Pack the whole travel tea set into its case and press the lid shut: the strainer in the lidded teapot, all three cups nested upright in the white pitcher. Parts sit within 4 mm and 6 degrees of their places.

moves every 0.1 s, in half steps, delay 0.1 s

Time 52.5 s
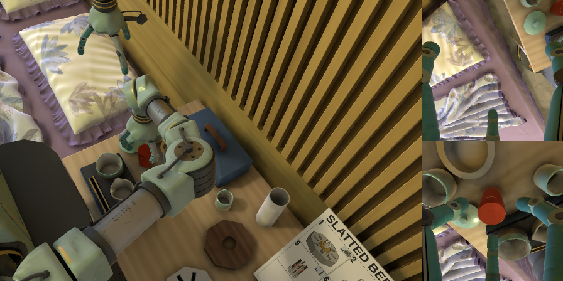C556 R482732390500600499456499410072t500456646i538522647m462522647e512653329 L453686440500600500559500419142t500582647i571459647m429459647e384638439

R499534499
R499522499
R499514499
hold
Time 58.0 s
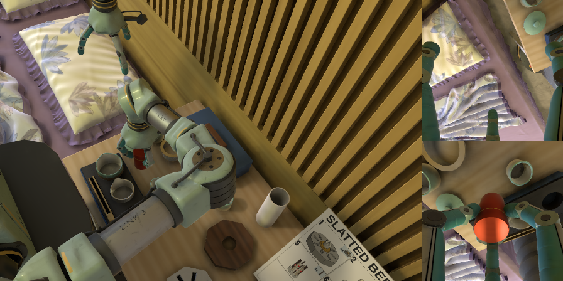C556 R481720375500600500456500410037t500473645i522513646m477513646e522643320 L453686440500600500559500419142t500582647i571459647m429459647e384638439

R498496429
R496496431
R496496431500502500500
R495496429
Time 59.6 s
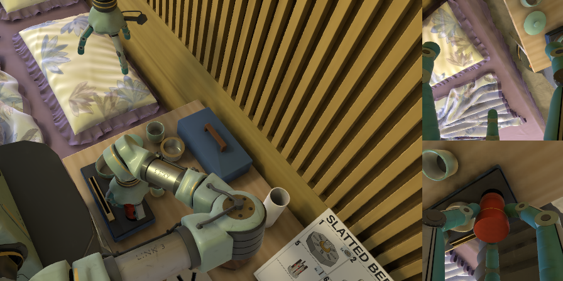C556 R480728343500600500455500411037t500473645i522513646m477513646e533649302 L453686440500600500559500419142t500582647i571459647m429459647e384638439

hold
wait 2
R500498497
R501500496
R501502496503502500500
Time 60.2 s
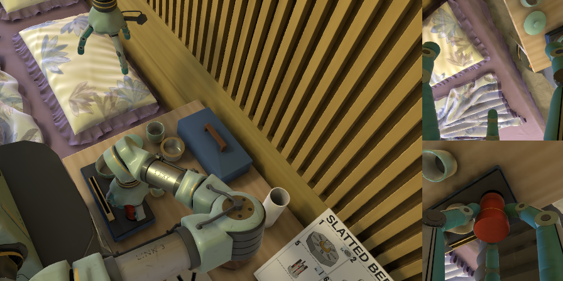C556 R480728343500600500455500411037t500473645i522513646m477513646e533650302 L453686440500600500559500419142t500582647i571459647m429459647e384638439

R501502496
R499504496
R499504496501500501500
R500510497
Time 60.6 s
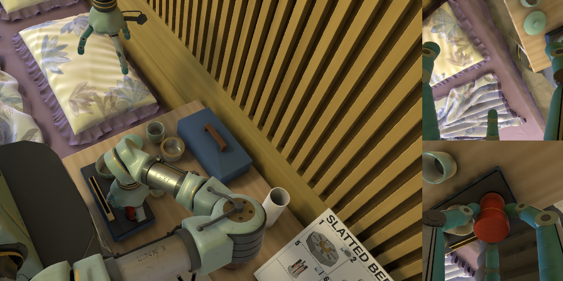C556 R480729343500600501454501411037t500473645i522513646m477513646e533650301 L453686440500600500559500419142t500582647i571459647m429459647e384638439

R501512499
R501516499
R499516499
R499518499
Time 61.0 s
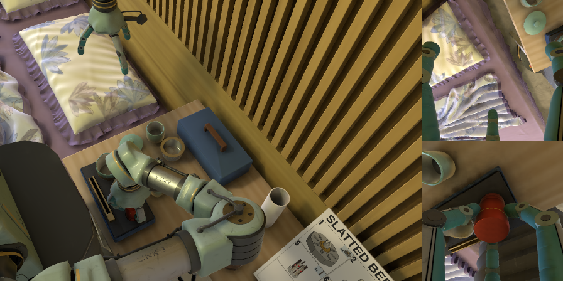C556 R480732343499600501454501411037t500473645i522513646m477513646e533653301 L453686440500600500559500419142t500582647i571459647m429459647e384638439

R499518496
R499518496
R499518496
R500514497
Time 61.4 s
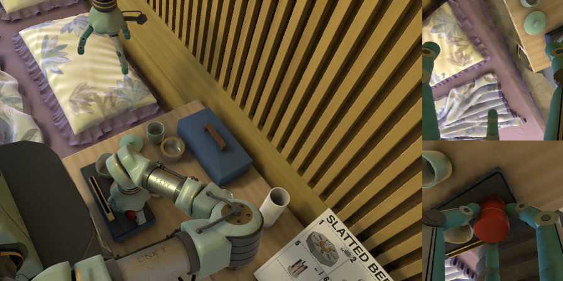C556 R480735343499600501454500411037t500473645i522513646m477513646e533655301 L453686440500600500559500419142t500582647i571459647m429459647e384638439

R499510499
hold
hold
R500498497
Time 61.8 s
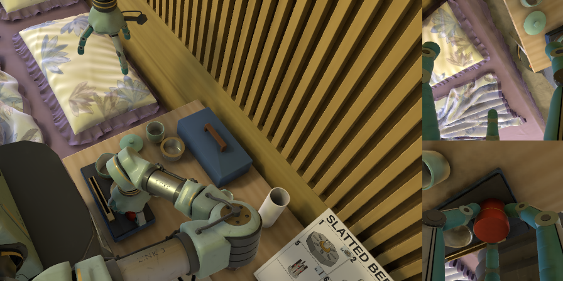C556 R480737343499600501454501411037t500473645i522513646m477513646e533656301 L453686440500600500559500419142t500582647i571459647m429459647e384638439

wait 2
Rt500512496i485491494m515492494
Rt500501500i499500500m501500500
Rt500498500i501501500m499501500
Rt500497500i502501500m498501500
Rt500497500i503501500m497501500
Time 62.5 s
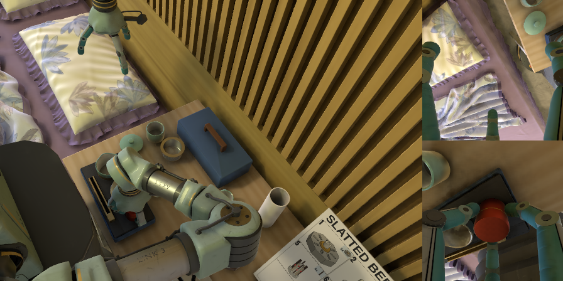C556 R480737343499600501454501411042t500471646i524514646m475514646e533656301 L453686440500600500559500419142t500582647i571459647m429459647e384638439

Rt500492500i508505500m493504500
Rt500491500i509505500m492505500
hold
Ri504502500
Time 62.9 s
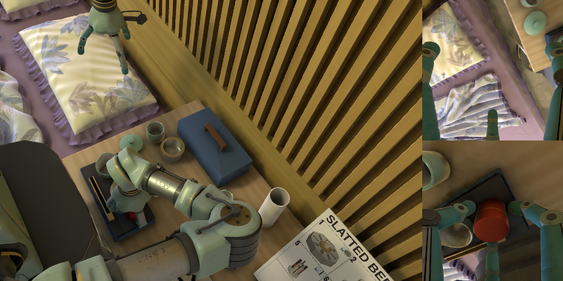C556 R480737343499600501454501411058t500462646i531518646m468518647e533656301 L453686440500600500559500419142t500582647i571459647m429459647e384638439

Rt500499501i502501500
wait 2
R499496499 Lt500492500i493504500m507504500
R499490499 Lt500488500i489506500m511506500
R499482499 Lt500489500i490506500m510506500
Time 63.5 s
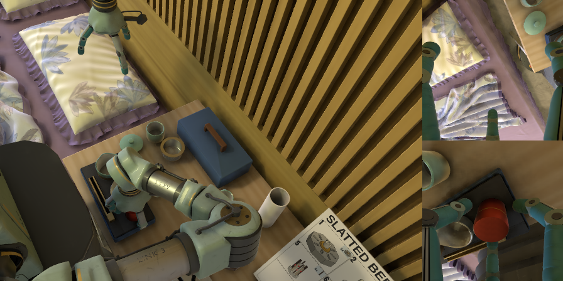C556 R480737343499600501454501411063t500460647i534520646m466519646e533656301 L453686440500600500559500419139t500577647i567461647m433461647e384638439

R500474497 Lt500491500i491505500m509505500
R500462497 Lt500494500i490506500m510506500
R499452499 Lt500495500i490506500m510506500
R499442499 Lt500495500i491505500m509505500
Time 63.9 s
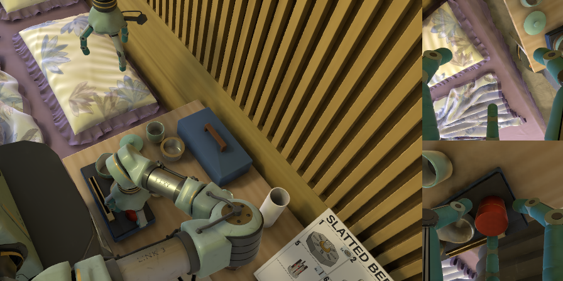C556 R480733343499600501454501411063t500460647i534520646m466519646e533652301 L453686440500600500559500419111t500566647i554469647m446469647e384638439

R500434497500502500500 Lt500493500i496502500m504502500
R510432502500510500500 Lt500492500i497502500m503502500
R521436502500520500500 Lt500497500i499500500m501500500
R534454503499532501500 L503498494t500495500i487508499m513508499
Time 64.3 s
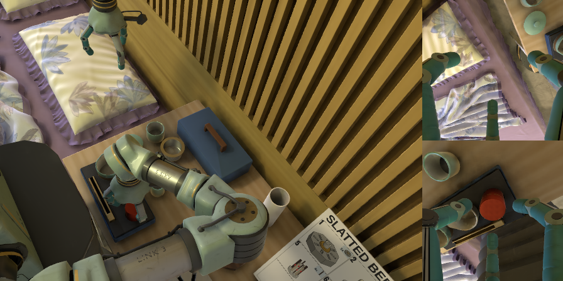C556 R481723344499600501452501412063t500460647i534520646m466519646e534646300 L453686440500600500559500419097t500557647i548472647m452472647e384638439

R545472506499542501500 L506500492t500500499i499501500m501501500
R551488509497548500500 L513504485500498500500t500497500i496503500m504503500
R555496510500550500500 L519508479500496500500i505497500m495497500
R554500512500550500500 L527512473500494500500t500498500
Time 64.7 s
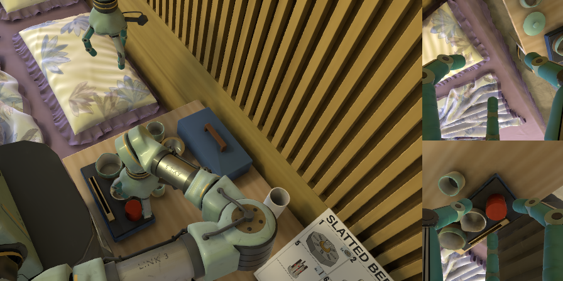C556 R488718345499600500433500426063t500460647i534520646m466519646e536645295 L454687439500600500559500420088t500555647i543475647m457475647e385639440

R554502512500550500500 L536514468500492500500
R554502512500550500500 L543518461500490500500
R554500512500550500500 L549522455501488499500
R555500510500550500500 L554524452501488499500
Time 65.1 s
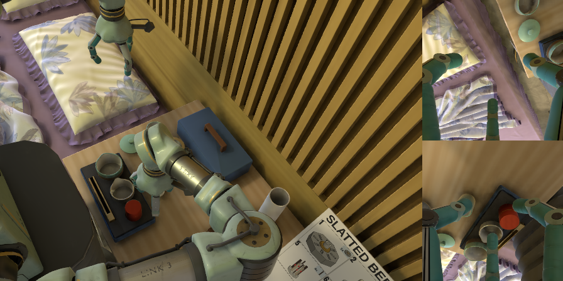C556 R497719348499600501415499447063t500460647i534520646m466519646e538647291 L460690434500600500563500422091t500554647i546473647m454473647e392641440

R555500510499550499500 L557524450500488500500
R555502510499552499500 L557526447500488500500
R554502512500552500500 L559526445500488500500
R552502510500550500500 L557526447500488500500
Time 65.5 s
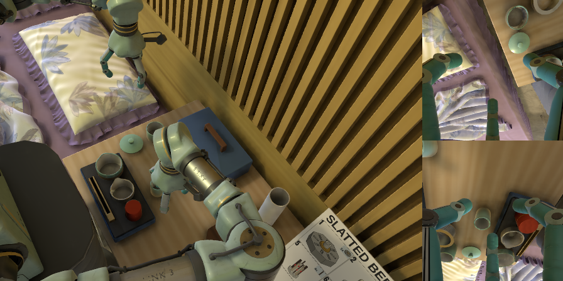C556 R506719350499600500404499473063t500460647i534520646m466519646e539648288 L470694427500600500568500427091t500554647i546473647m454473647e402644439

R551502509500550500500 L559524448500488500500
R552502508500550500500 L559524448500488500500
R552502508500550500500 L560524447501488499500
R554500509501550499500 L560526447501488499500e574534475
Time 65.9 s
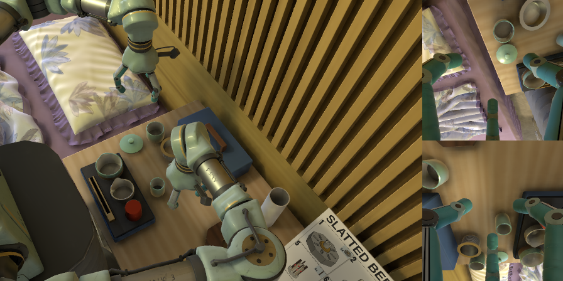C556 R514720352499600500400499502063t500460647i534520646m466519646e539650286 L479699419499600500573500432091t500554647i546473647m454473647e413647436

R554500509501550499500 L559528445501488499500e574534472
R552500510499550499500 L559528445499488499500
R552502510499550499500 L559528448499488499500
R551502512500550500500 L557530450500488500500
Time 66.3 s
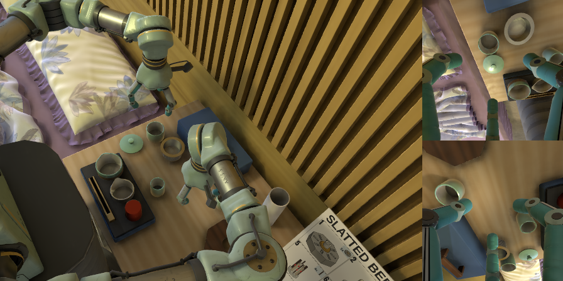C556 R522720354499600500403499526063t500460647i534520646m466519646e540651285 L488703411500600500577500436091t500554647i546473647m454473647e422651433

R552500510500550500500 L554534452500488500500
R552502510500550500500 L547546457500490500500
R549502510500548500500 L541556462501492499500
R545502512501546499500 L531564472501494499500
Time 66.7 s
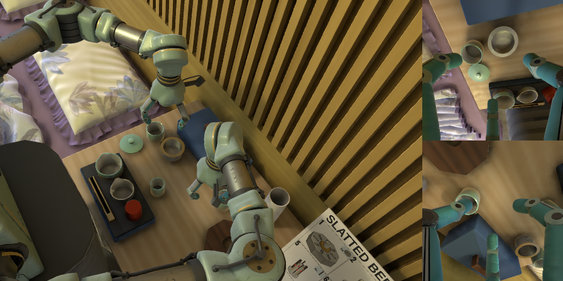C556 R532721356499600500417499555063t500460647i534520646m466519646e539653286 L498710403499600500582500442091t500554647i546473647m454473647e433657427

R542500512500542497500 L521568479
R537500509499536499500 L511566489
R532498507500530500500 L504560496
R525498506500526500500 L499550499
